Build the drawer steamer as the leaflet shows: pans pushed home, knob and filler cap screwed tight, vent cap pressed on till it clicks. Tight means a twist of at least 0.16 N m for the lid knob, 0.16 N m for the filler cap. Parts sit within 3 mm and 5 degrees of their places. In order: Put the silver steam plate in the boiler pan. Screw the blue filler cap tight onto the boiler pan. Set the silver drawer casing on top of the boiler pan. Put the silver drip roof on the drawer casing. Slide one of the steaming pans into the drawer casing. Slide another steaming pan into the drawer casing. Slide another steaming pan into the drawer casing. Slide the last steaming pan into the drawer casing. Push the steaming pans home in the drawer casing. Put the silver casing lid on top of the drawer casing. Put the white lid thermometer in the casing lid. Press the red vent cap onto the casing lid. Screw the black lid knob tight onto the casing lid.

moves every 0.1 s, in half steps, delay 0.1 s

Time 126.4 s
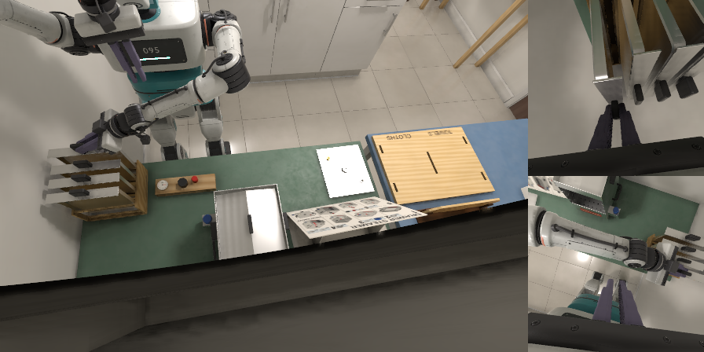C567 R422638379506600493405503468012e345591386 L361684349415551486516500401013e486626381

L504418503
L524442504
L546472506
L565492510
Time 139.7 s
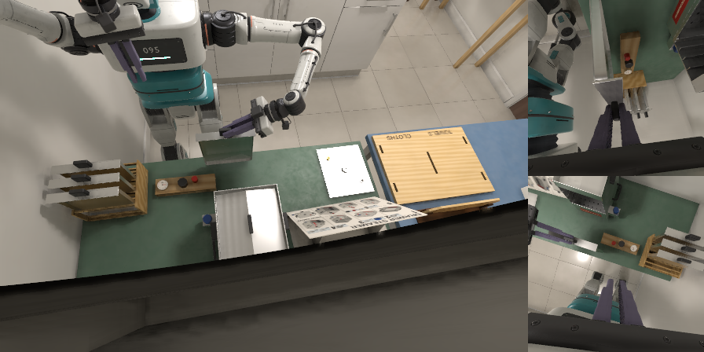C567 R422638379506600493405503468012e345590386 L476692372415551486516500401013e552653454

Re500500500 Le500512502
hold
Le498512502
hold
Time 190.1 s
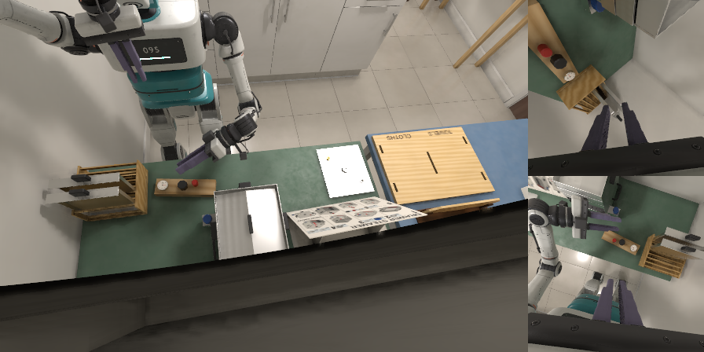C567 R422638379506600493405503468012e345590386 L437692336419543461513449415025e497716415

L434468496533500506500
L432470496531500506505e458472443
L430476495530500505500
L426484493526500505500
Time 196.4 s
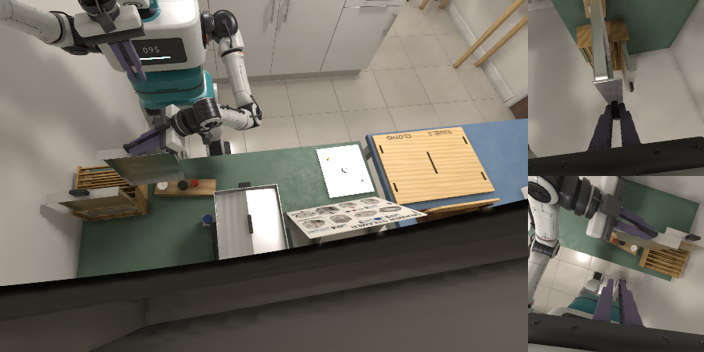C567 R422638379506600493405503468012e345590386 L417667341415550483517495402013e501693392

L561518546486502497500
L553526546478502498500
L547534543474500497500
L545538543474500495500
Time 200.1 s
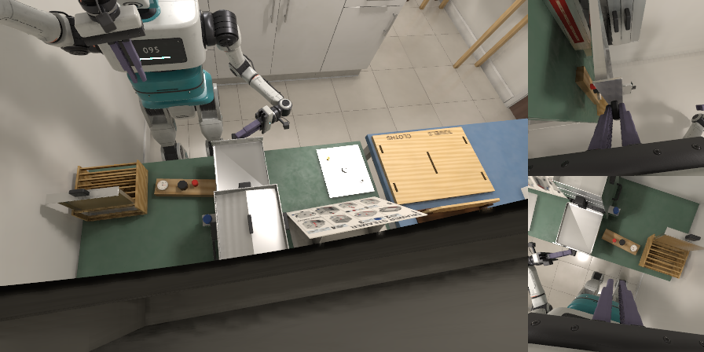C567 R422638379506600493405503468012e345590386 L486726387423499437501400501014e486722483

L504496489496500499500
L502496488
L500496488
L500498490496500499500
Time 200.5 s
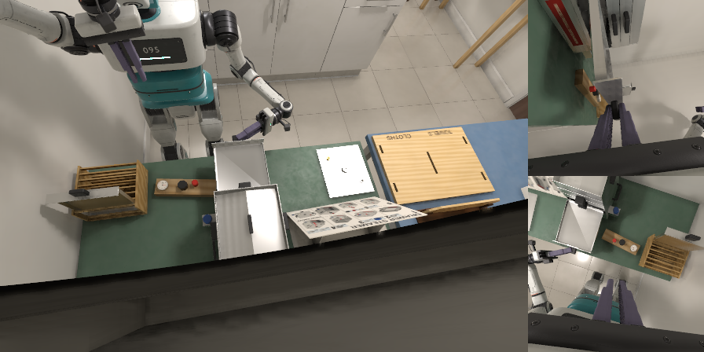C567 R422638379506600493405503468012e345590386 L487726385423499437500400501014e487723481

L500498490
L500496488
L502496488494500499500
L502496490
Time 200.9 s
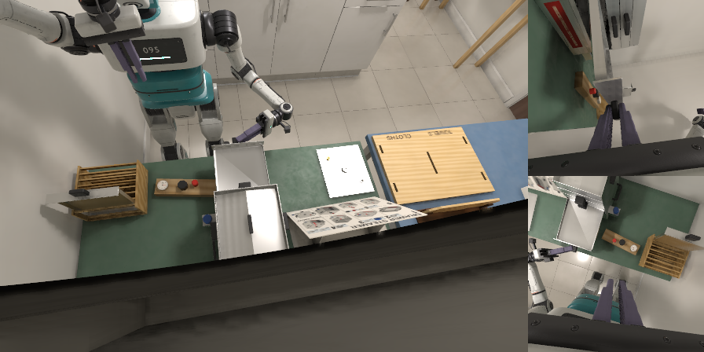C567 R422638379506600493405503468012e345590386 L487726382422499437500400502014e488724479

L500498490
L500498490
L500498490
L502498488
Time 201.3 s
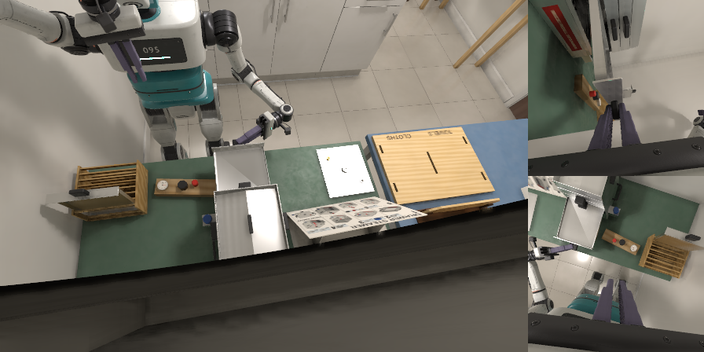C567 R422638379506600493405503468012e345590386 L487726380423499437500400503014e489724478

L502498490
hold
hold
hold
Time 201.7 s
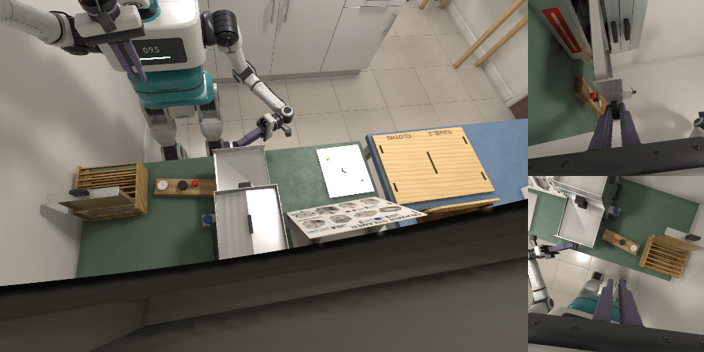C567 R422638379506600493405503468012e345590386 L487726378423499437500400503014e489724476

L500496500496502501500
hold
hold
L498498500
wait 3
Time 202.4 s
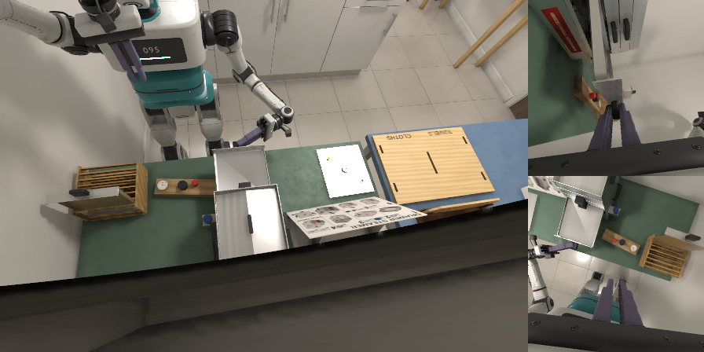C567 R422638379506600493405503468012e345590386 L487726378422498437500400503014e490724476

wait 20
L501498496
L502498490
L504498480498502500500
L503498472
L505498460e508508465
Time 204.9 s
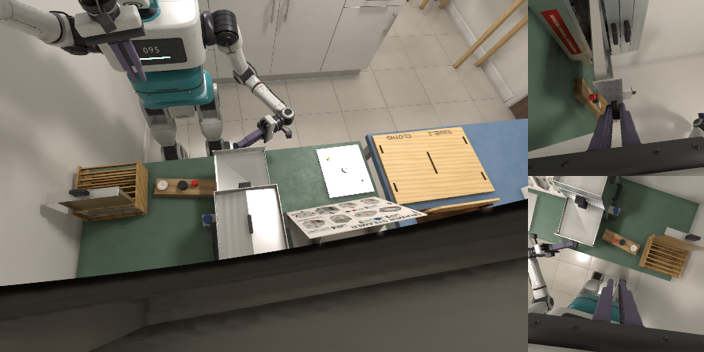C567 R422638379506600493405503468012e345590386 L488726374422498437500400503014e492725473

L507500450
L510500443
L511502439
L510500437
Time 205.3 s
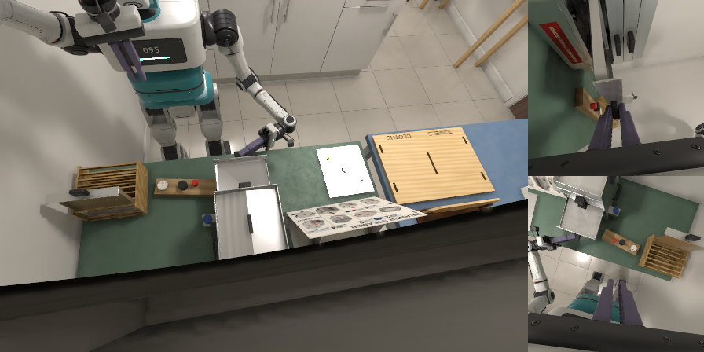C567 R422638379506600493405503468012e345590386 L490726363422498438500400503014e496726461

L508498436498500500500
L507500438
L509502441
L510502443
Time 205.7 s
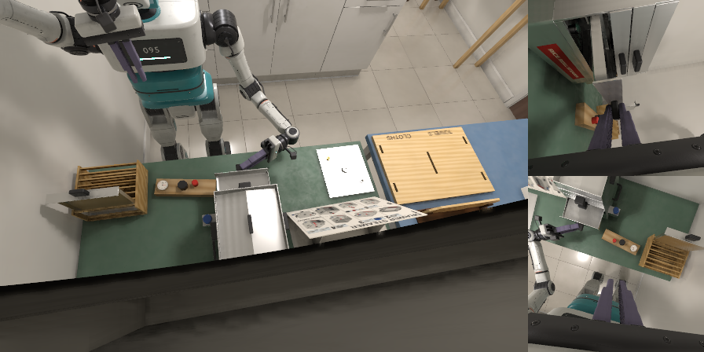C567 R422638379506600493405503468012e345590386 L492727349422498438500400502014e500725449

L512500447
L508500457
L506500469500500502500
L504500480
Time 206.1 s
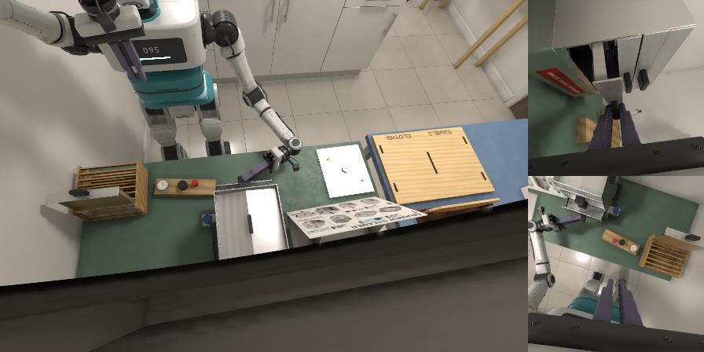C567 R422638379506600493405503468012e345590386 L494727338422498438500400502014e503723439

L502502488
hold
hold
hold
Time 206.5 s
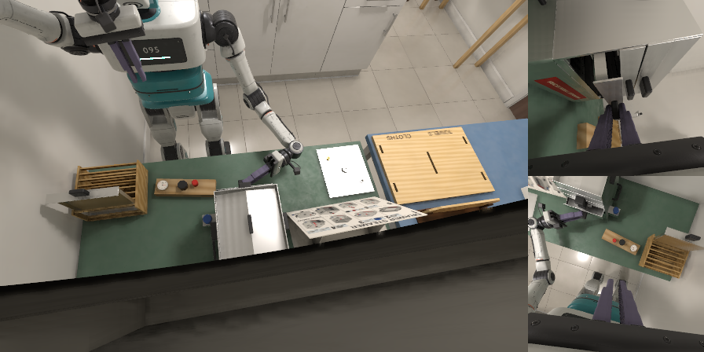C567 R422638379506600493405503468012e345590386 L495727336422498438500400502013e504722438

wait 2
L500500498
L499500494
L500500490
L502498488
L502498488
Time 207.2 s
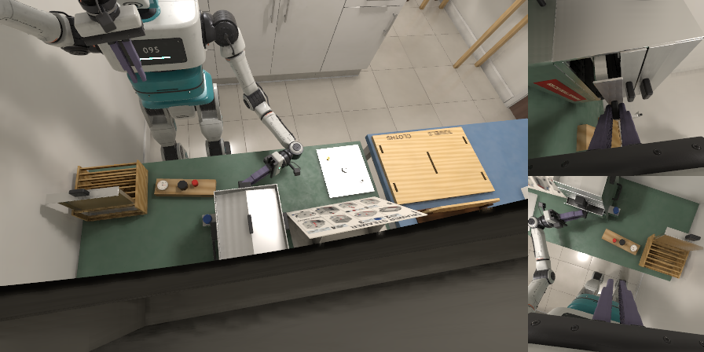C567 R422638379506600493405503468012e345590386 L495727334422498438500400502013e504722436

L502498488
L502500488
L502500488
L502500490
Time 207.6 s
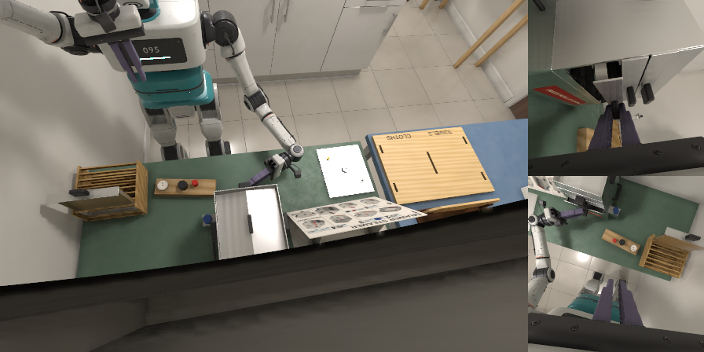C567 R422638379506600493405503468012e345590386 L495727332422498438500400502013e505721434

L502500490
L502498488
L500498488
L500500490
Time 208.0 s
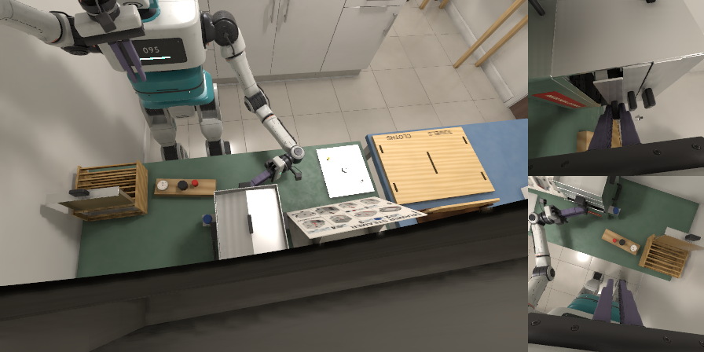C567 R422638379506600493405503468012e345590386 L496727329422499438500400502013e505720431

L502500490
L501500492
L501500494
L501500494
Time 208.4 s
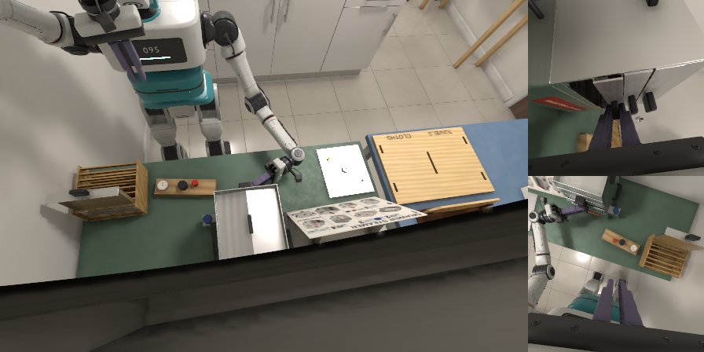C567 R422638379506600493405503468012e345590386 L496727328422499438500400502014e506719430

L501500492
L500500502
hold
hold
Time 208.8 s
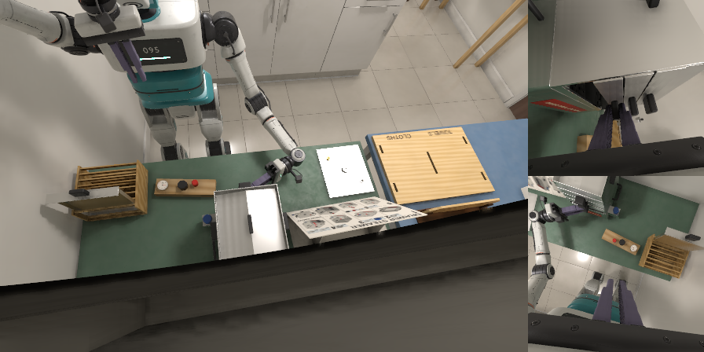C567 R422638379506600493405503468012e345590386 L496727328422499438500400502014e506719429

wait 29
L500498498
L501498496
L501500494
hold
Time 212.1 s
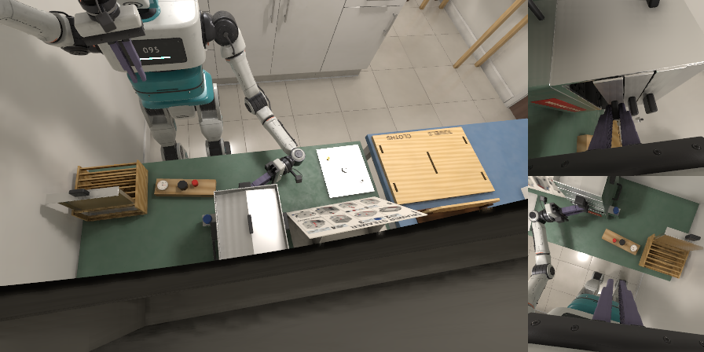C567 R422638379506600493405503468012e345590386 L496727327422499438500400502014e506719429

L501500496
hold
hold
L500498498
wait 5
L500500500
hold
hold
L500500500498500500500
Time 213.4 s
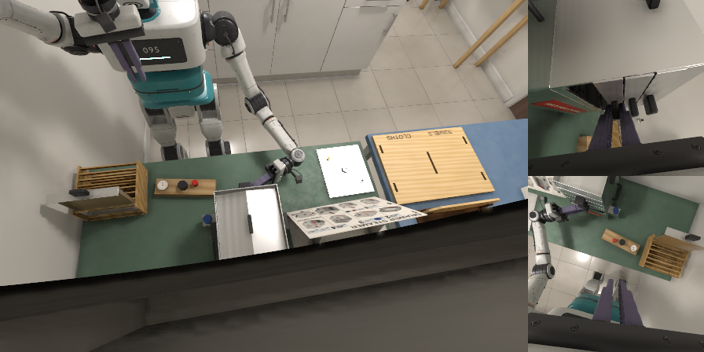C567 R422638379506600493405503468012e345590386 L496727327422499438500400502014e506719429

L500500500500500500515
L500500500500500500505
L500500500500500500500
hold
hold
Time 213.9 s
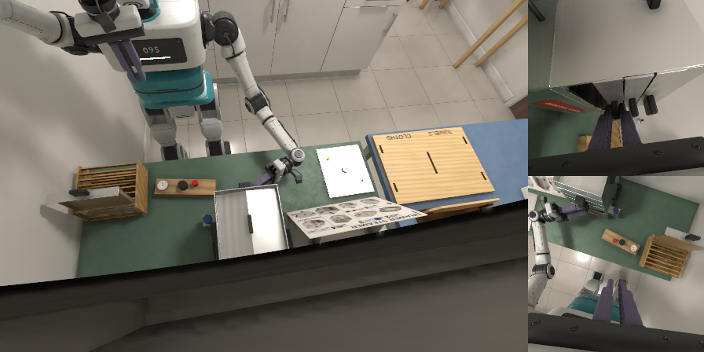C567 R422638379506600493405503468012e345590386 L496727327422499438500400501019e506719429

hold
hold
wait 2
L499498506
L499498516
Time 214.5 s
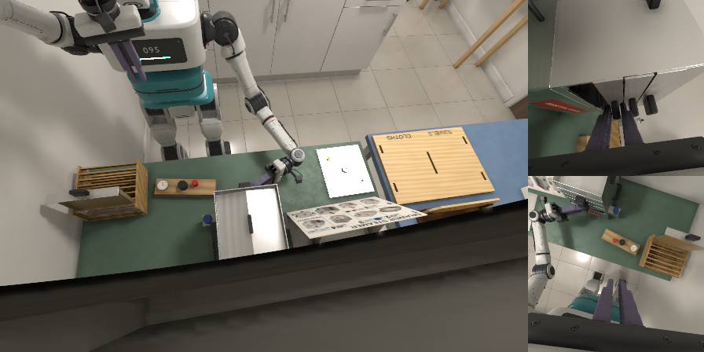C567 R422638379506600493405503468012e345590386 L496727327422499438500400501019e506719430

L500498535
L497496550500500502500
L493494560502500502500
L487490561506502501504
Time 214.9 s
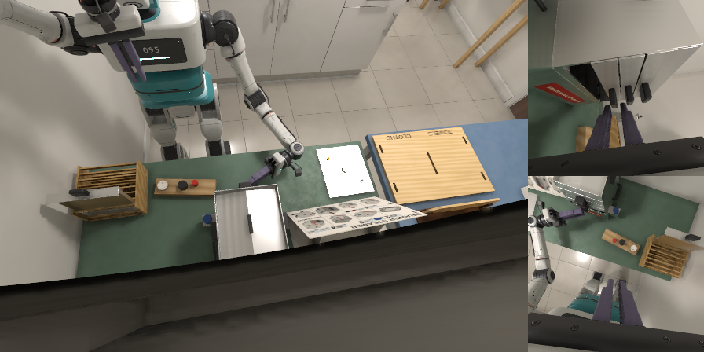C567 R422638379506600493405503468012e345590386 L495726339422500437501400500019e504723440

L469478535518502503500
L450470505528500505500
L437468490531500506500
L433470490531500506500
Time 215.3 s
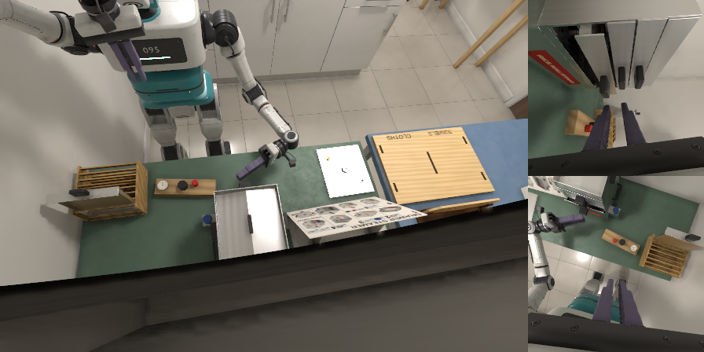C567 R422638379506600493405503468012e345590386 L485720341422509438503402482023e502725447

L434468492531500506500
L434466494533502506500
L434464492533500506500
L434462492533500506500
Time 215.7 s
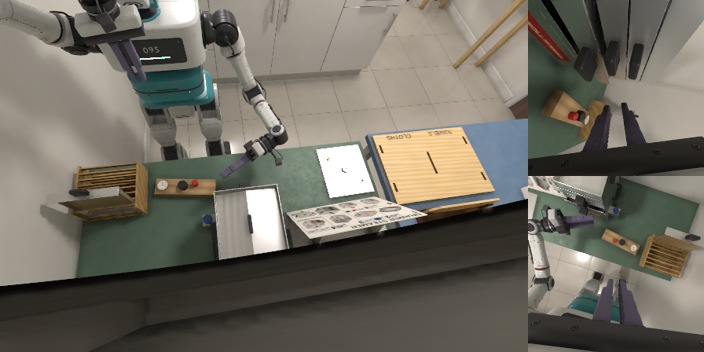C567 R422638379506600493405503468012e345590386 L470713339421521442507410457023e502724445

L434462492533500506500
L434464492533500506505
L432464494531500506500e495492448
L432464496531500506500
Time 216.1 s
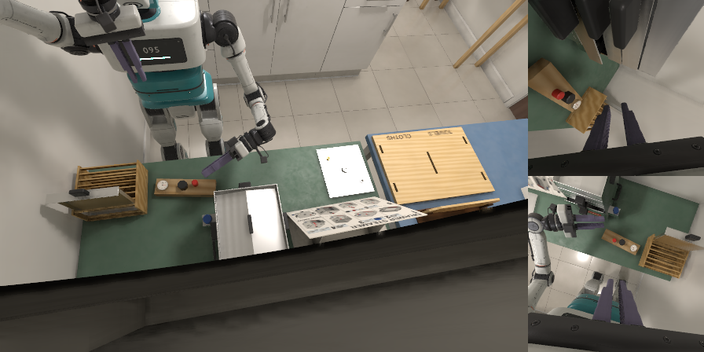C567 R422638379506600493405503468012e345590386 L453704337420533450511426434028e503722435

L432464494533500506497
L432464492533500506500
L435462490533500506500
L437458490533500506500
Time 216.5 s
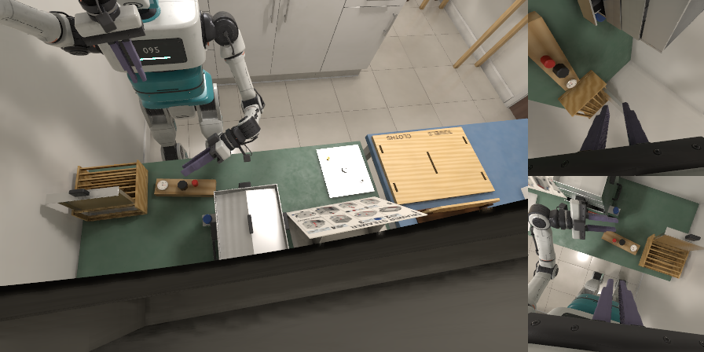C567 R422638379506600493405503468012e345590386 L440696336419541458513443419028e501718420

L434458494533500506503
L434462496533500506503
L436464494531500506500
L435466488530500505500
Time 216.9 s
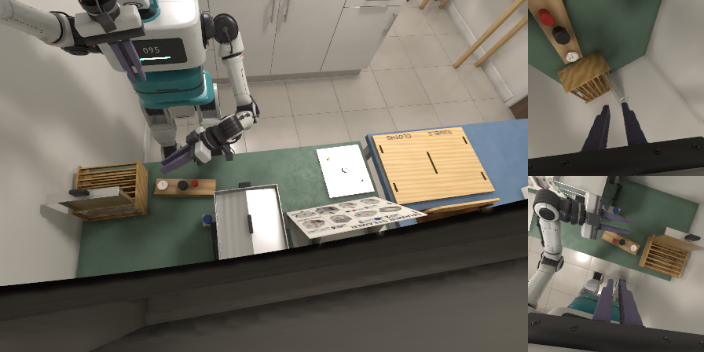C567 R422638379506600493405503468012e345590386 L426688334417547470515467407031e494710405

L427482478526500505500
L420498471518500503500
L417504466514498503500
L417504462512498502500
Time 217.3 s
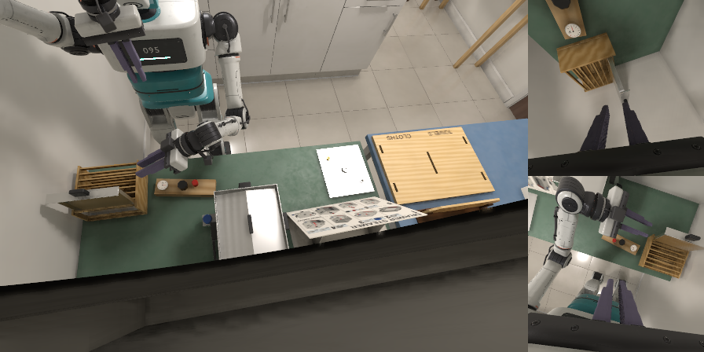C567 R422638379506600493405503468012e345590386 L408686328416549478515483403028e484704395

L419502463512500502500
L419502465512500502500
L419504463510498502500
L424504462509498504500
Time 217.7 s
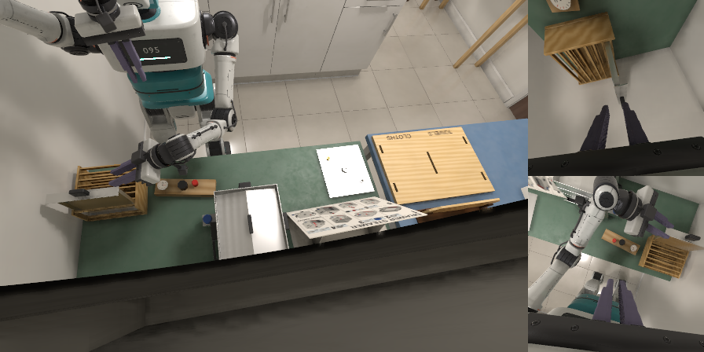C567 R422638379506600493405503468012e345590386 L390686320415550484515493401028e472695388

L433504467509498504500
L444502473508498501500e475462481
L461500481e493468484
L478500486500498502500
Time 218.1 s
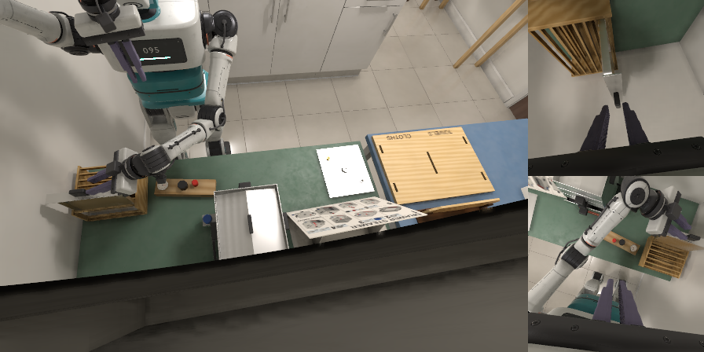C567 R422638379506600493405503468012e345590386 L377687315415551487515500401028e465687384

L491500492500498502500
L499500496
hold
L500500498500500500500
hold
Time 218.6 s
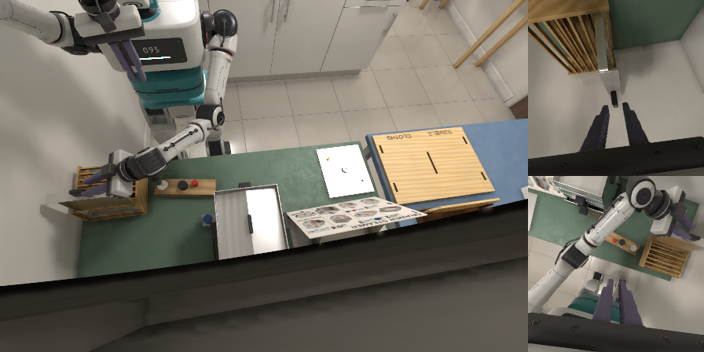C567 R422638379506600493405503468012e345590386 L376687314415550486516500401028e464686384

L500500500
hold
L496504501
L490510500e502500500
L480518498e502498498
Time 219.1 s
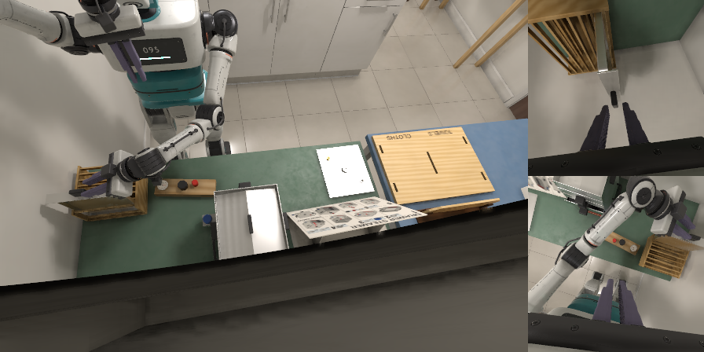C567 R422638379506600493405503468012e345590386 L375688314414550486516500401028e464686384

L474524497e500496498
L470526497
L472524497e490492498
L478518498
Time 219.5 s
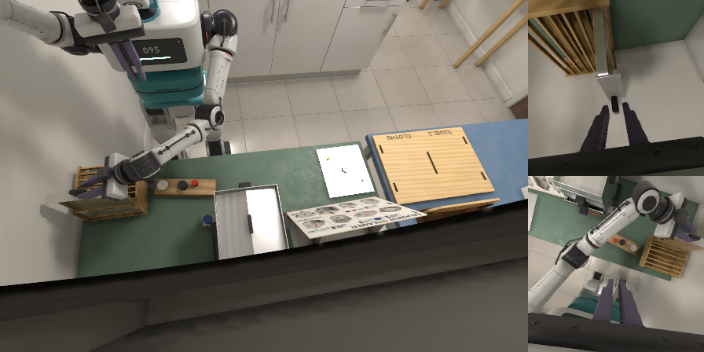C567 R422638379506600493405503468012e345590386 L369693313414550486516500401028e463685383

L488510498e501496496
L494504501
hold
L500500500
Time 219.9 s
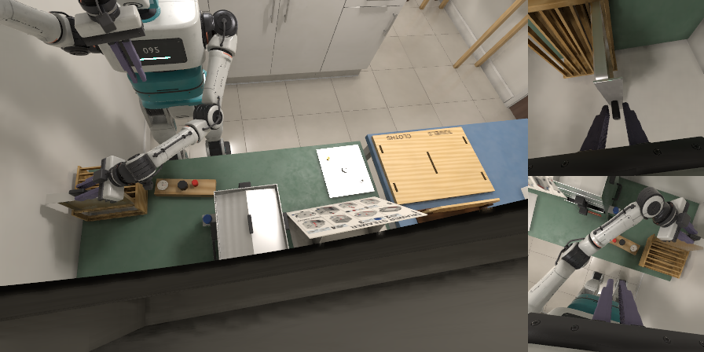C567 R422638379506600493405503468012e345590386 L366695313415550486516500401028e463684383

hold
L500500500500500500485
L500502500
L500504500
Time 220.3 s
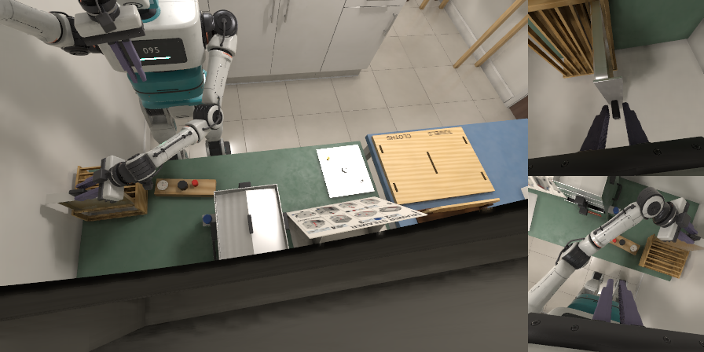C567 R422638379506600493405503468012e345590386 L367695313415550486516500401028e463684383

hold
hold
L498500500500500500493
L498500500500500500493
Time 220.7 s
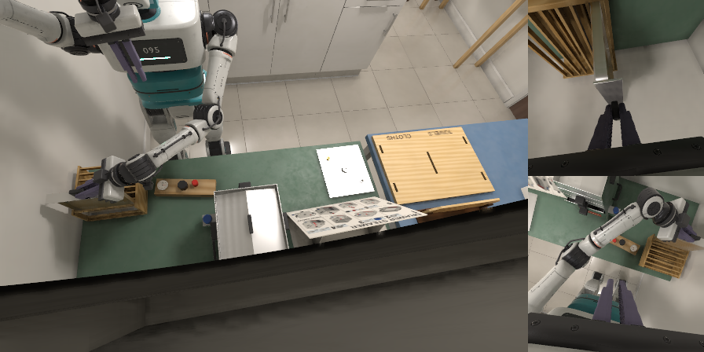C567 R422638379506600493405503468012e345590386 L367695313415550486516500401014e463684383

L498500500500500500493
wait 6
L498488500
L498470500
L498444500
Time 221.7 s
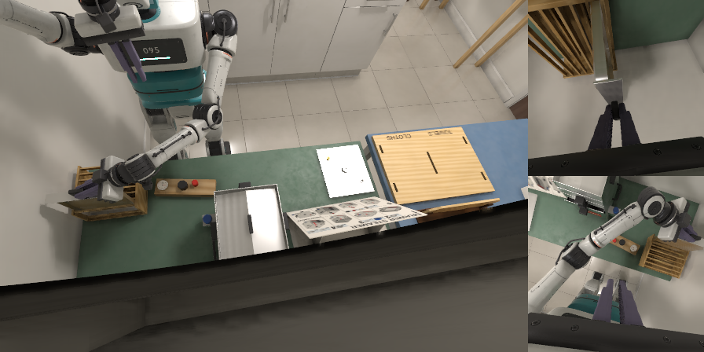C567 R421638379506600493405503468012e345590386 L366691313415551486516500401013e462683382

L498422500
L498410500
L500408500e505444483
L502424500e513448484
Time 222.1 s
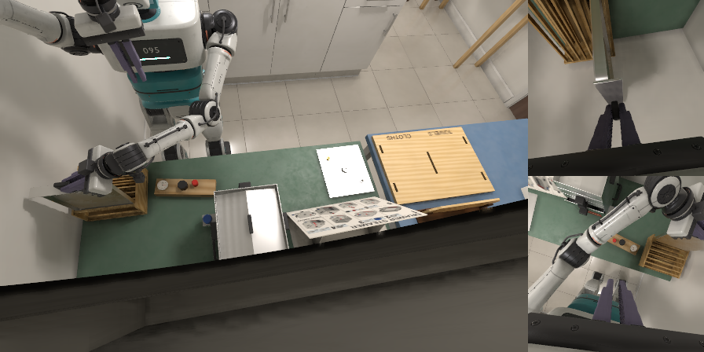C567 R421638379506600493405503468012e345590386 L366675313415551486516500401013e462672379

L504446499
L512468500
L520480504
L524490504
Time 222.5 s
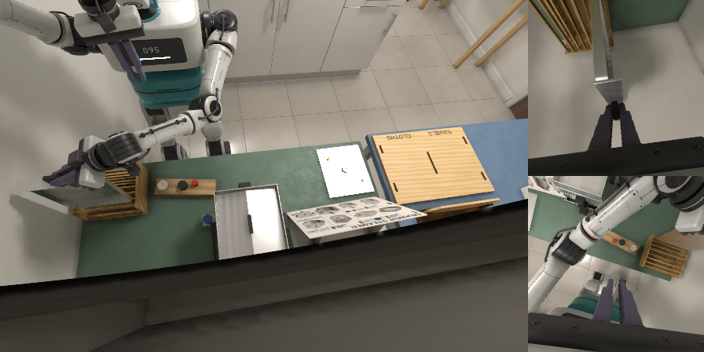C567 R422638379506600493405503468012e345590386 L369666313415550486516500401013e464667377

L525498507500500502500
L537500511
L551500511
L565500512
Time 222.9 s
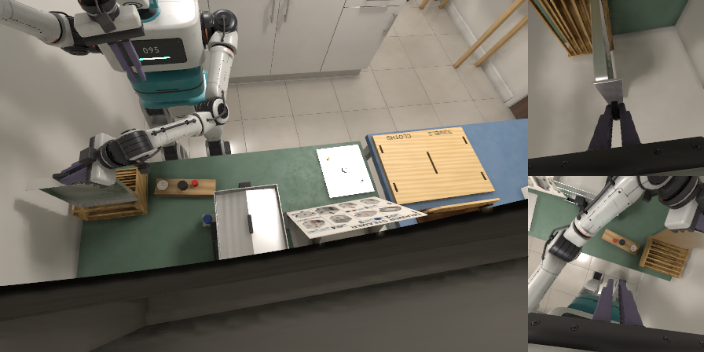C567 R421638379506600493405503468012e345590386 L377666315415550485516499401013e471672378

L575500512e558518507
L581500511
L581500513
L576498518
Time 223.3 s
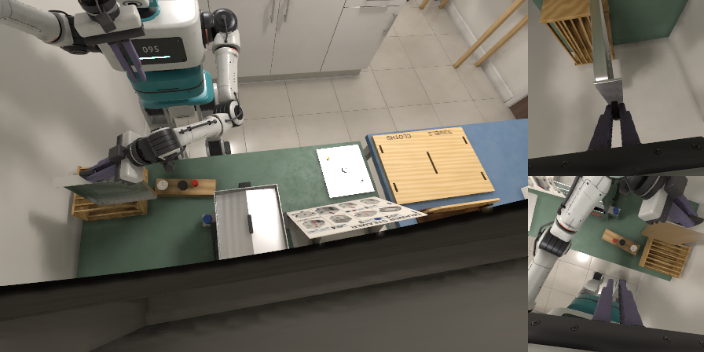C567 R422638379506600493405503468012e345590385 L394667317415550486516500401013e484676380

L571496525
L562498540498500500500
L553500554496500499500
L547504564496502499500
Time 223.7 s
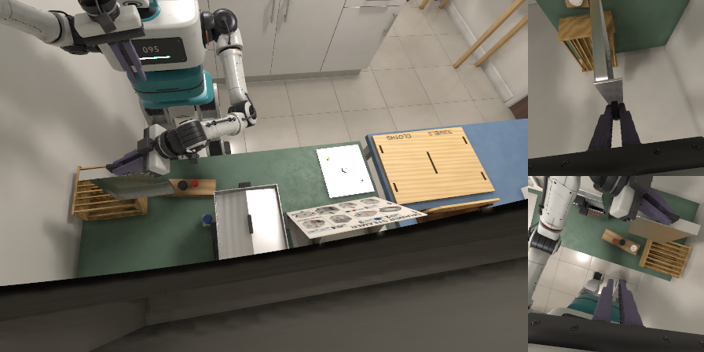C567 R422638379506600493405503468012e345590385 L408667326415550484517498401013e495683385

L545504565496502501500
L545504565496502501500
L547506566496502499500
L546510561492502499500
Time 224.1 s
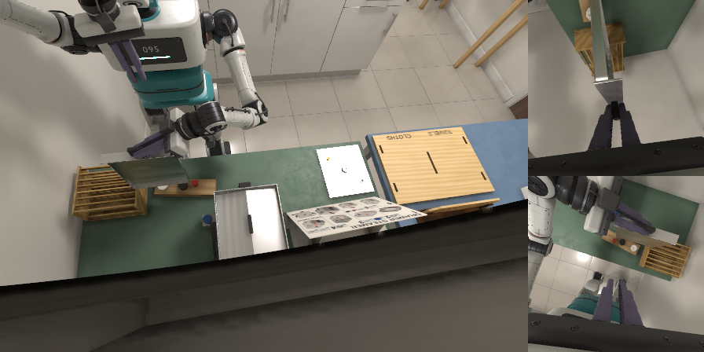C567 R422638379506600493405503468012e345590385 L419668340415550483516494402013e506690393

L547516555486502497500
L548526549480502496500
L547532543474500497500
L545536541472500497500
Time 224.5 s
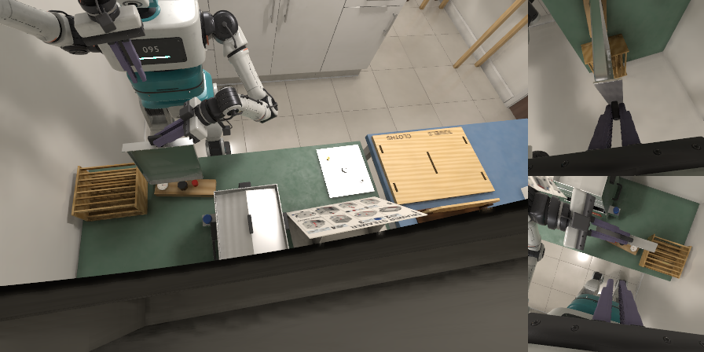C567 R422638379506600493405503468012e345590385 L430674351416549475517478404013e516698407

L547540541472502495500
L550538540472502495500
L552532540472502495500
L553532542472502495500
